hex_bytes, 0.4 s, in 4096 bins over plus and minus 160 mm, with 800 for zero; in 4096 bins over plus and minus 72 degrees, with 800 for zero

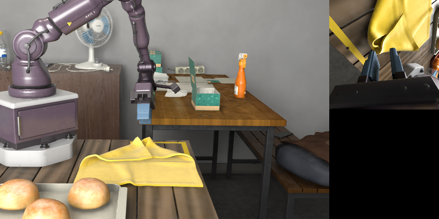R -54 329 1227, 0 80 -60, -14 -60 -79, 24. Camera 417, 1 24 97, 100 -3 0

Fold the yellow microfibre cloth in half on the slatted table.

8959D986C9E3738AD5BDA
